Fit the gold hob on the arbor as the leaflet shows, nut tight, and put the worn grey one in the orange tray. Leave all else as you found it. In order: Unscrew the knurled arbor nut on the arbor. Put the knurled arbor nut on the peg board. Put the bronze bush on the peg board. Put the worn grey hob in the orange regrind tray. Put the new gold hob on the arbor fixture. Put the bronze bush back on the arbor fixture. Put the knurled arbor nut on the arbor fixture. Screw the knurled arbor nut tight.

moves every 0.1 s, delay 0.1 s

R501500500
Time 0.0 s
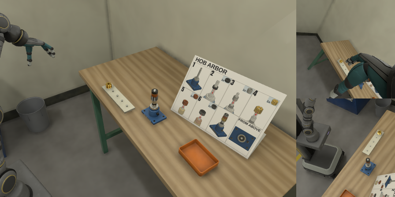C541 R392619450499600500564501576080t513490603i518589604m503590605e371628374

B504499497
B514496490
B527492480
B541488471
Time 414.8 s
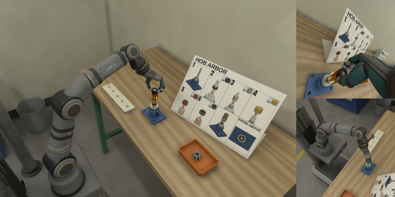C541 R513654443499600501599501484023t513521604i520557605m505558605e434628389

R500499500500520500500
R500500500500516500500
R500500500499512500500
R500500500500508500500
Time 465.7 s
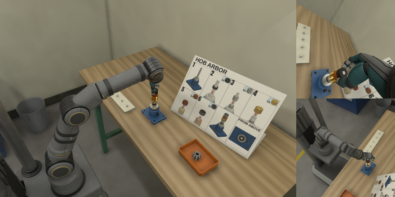C541 R513654443499600499526501597028t513519604i521560606m506560606e442629383

Rt500504500i499499500m499499500
Rt499500500m499499500
Rt500504499i499498500m499497499
Rt501507498i499495499m500495498
hold
Rt501507499i500494499m500495499
Rm500495499
hold
Ri499495499
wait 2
R500499500500503500500
R501500500500507500500
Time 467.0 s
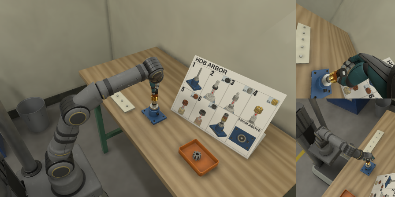C541 R513654443499600499526501597024t513521604i520557606m505558606e442629383

R501500500500512500500
R501500500500516500500
R500499500500520500500
R501499500500522500500
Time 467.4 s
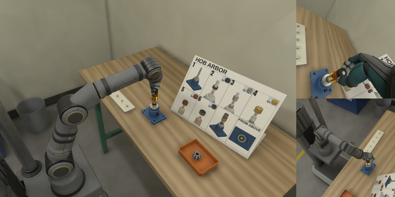C541 R513654443499600499537501593024t513521605i520557606m505557606e440628383

R501499500500523500500
R501499500500524500500
R500499500500524499500
R500499499500524499500t500508498i499496499
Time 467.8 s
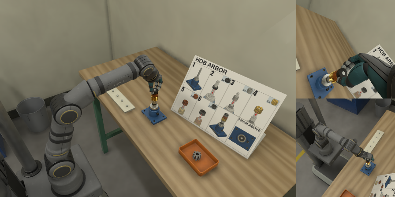C541 R513654443498600499560502580024t513520605i520557606m505557606e435627382

R500500499500524499500
R500500500500524500500
R500500500500524500500
R500499500500524500500
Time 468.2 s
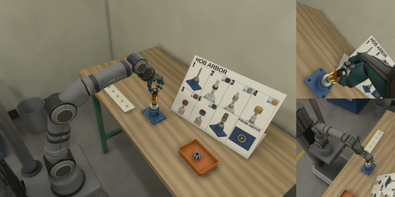C541 R513654443499600500580501560024t512521604i520557606m505557606e432626381

R500499499500524500500
R500499500500524500500
R500499500500524500500
R500499500500524500500
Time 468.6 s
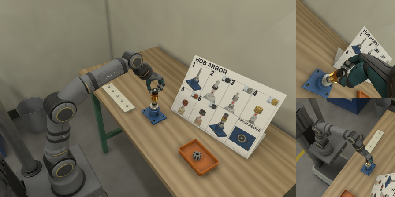C541 R513654443499600500593501536024t512521604i520557606m505557606e431626383

R500499499500524500500
R500499499500524500500
R500499499500524500500
R500499499500524500500
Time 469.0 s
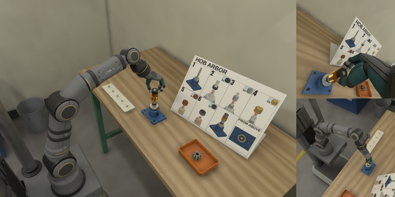C541 R513654443499600501600501509024t512521604i520557606m505558606e432627386

R500499499500524500500t502508498
R500499499500524500500
R499499499500523500500
R499499499500521500500
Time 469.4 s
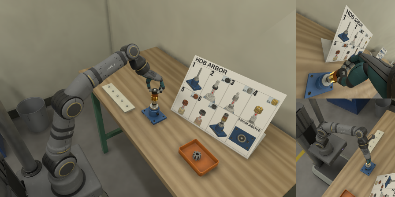C541 R513654443499600501598501481024t512521604i520558606m505558606e435629391

R499499499500517500500
R500499500500512500500
R500499500500507500500
hold
